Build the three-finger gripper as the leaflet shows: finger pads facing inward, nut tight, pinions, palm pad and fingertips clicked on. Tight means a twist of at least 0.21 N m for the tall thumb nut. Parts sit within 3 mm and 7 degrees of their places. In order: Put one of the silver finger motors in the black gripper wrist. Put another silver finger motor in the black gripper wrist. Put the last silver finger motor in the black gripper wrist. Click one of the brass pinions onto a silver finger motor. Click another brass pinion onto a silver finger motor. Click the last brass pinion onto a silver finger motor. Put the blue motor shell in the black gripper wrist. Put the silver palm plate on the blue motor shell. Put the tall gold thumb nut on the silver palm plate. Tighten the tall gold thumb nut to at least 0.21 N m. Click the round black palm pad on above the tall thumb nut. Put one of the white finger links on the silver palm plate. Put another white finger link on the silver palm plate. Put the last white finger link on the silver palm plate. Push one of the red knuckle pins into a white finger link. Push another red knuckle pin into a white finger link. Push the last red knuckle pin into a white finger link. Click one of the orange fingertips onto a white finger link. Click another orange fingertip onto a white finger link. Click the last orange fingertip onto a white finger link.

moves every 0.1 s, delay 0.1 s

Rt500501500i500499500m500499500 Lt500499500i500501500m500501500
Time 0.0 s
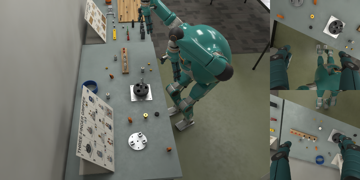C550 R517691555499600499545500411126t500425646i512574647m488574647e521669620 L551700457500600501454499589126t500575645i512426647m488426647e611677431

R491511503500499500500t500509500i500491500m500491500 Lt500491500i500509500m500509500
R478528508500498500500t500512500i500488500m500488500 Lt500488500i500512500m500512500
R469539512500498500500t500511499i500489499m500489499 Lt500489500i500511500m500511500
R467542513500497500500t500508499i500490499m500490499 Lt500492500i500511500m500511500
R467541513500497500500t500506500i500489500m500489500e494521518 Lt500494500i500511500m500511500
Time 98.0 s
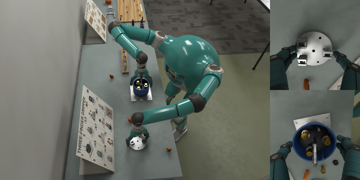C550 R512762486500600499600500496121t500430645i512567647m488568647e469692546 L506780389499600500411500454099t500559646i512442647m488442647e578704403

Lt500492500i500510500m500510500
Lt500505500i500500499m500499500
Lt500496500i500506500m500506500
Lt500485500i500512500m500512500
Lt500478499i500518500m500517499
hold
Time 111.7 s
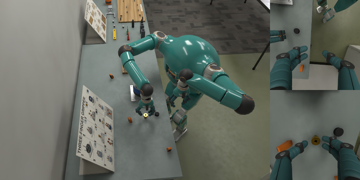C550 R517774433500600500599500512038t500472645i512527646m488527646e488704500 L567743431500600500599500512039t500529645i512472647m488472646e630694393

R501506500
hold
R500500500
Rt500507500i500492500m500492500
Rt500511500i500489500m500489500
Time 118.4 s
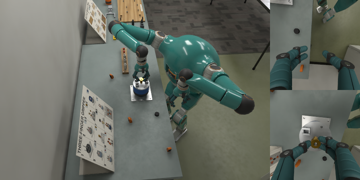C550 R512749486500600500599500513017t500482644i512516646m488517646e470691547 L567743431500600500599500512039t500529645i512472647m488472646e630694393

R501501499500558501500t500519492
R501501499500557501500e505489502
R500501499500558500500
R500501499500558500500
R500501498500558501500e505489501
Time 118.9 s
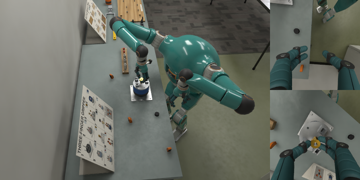C550 R512749486500600500567500425018t500482645i512516646m488517646e472685549 L567743431500600500599500512039t500529645i512472647m488472646e630694393

R499501498501558501500
R499501498501557500500e506489501
R499501499500557500500
R499501499500558501500e501498501
R498501499500558501500
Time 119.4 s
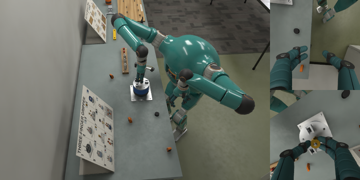C550 R512749486500600500457500410018t500482645i512516645m488517646e475680549 L567743431500600500599500512039t500529645i512472647m488472646e630694393

R498501499501558501500e499501499
R498501499501557501500
R498501500501558501500e500501499
R498501500500558501500t500515494i500491497m500489496
R498501500500558501500t500505498i500497499m500496499
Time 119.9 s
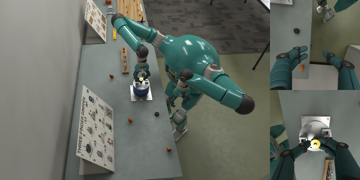C550 R512749486500600500400500495018t500481645i512516645m488517646e475679549 L567743431500600500599500512039t500529645i512472647m488472646e630694393

R498501500501554501500t500499500i500501500m500501500
R499500500501534500500t500498500i500502500m500502500
R499498500500508500500t500498500i500504500m500503500
R499498500499478500500t500498500m500503500
R500499500499453500500i500503500
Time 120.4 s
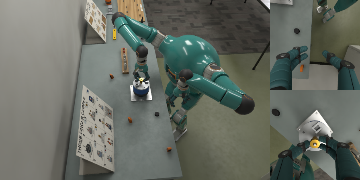C550 R512748486500600500413500549024t500477645i512518646m488519646e476678549 L567743431500600500599500512039t500529645i512472647m488472646e630694393

R500500501500443499500
R500500500500441499500e495510497
R500500500500441499500
R501500500499442500500
R500500500499441499500e496509498
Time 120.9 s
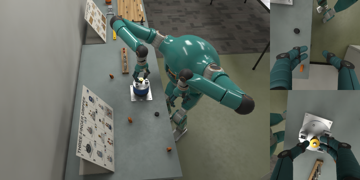C550 R512748486500600500415500448027t500476645i512521646m488521646e473683549 L567743431500600500599500512039t500529645i512472647m488472646e630694393

R500500500500441499500i500502500m500502500
R500500500500441500500t500499500i500502501
R500501500499441500500i500502501e496509498
R500500500500442499500
R500500500500442499500i500501500
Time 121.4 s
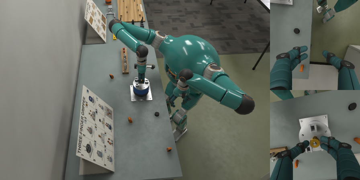C550 R512748486500600500509500400030t500476645i512523646m488523646e471689547 L567743431500600500599500512039t500529645i512472647m488472646e630694393

R500500500499442499500e497509498
R500500500499441499500
R500500500499441500500
R500501500500441500500e497509496
R500500500500441500500
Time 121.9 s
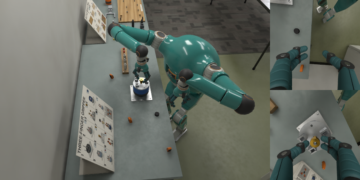C550 R512748486500600500593500462030t500476645i512523646m488523646e468695546 L567743431500600500599500512039t500529645i512472647m488472646e630694393

R500500500500441500500
R500500500499441499500e498510497
R500500499499441499500
R500500500499442500500e498509497
R500500500500442500500
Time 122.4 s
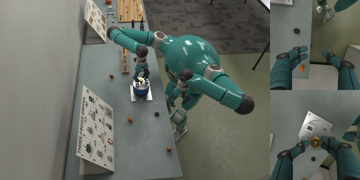C550 R512748486500600500582500557031t500476645i512523646m488523646e467700544 L567743431500600500599500512039t500529645i512472647m488472646e630694393

R500500500500442500500e498509496
R500500500500441499500t500504500i500496500m500497500
R500500500499441499500m500496500e498511497
R500500500499445500500t500504500i500495500
R500500500500465500500t500504500i500495500m500496500
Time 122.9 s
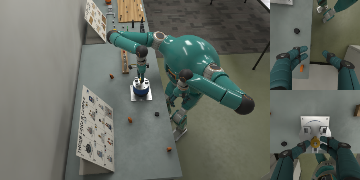C550 R512748486500600500476500597025t500479645i512520646m488520646e466705542 L567743431500600500599500512039t500529645i512472647m488472646e630694393

Rt500499500i500495500m500496500
Rt500499500m500499500
Rt500509497i500495498m500495498
R500500500500504500500t500519493i500490496m500489496
R500500500500524500500e501492504
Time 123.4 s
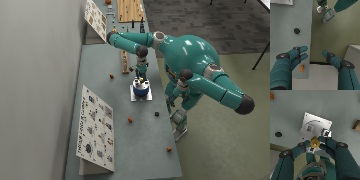C550 R512748486500600500458500591020t500480645i512516646m488518646e466707541 L567743431500600500599500512039t500529645i512472647m488472646e630694393

R500500500500547501500i500490496m500489496
R500500501500557501500t500515494
R500500501500558500500i500489496
R500500500501559500500t500517493i500488496m500488496e503487504
R501500500501559500500t500519492i500487495m500486495
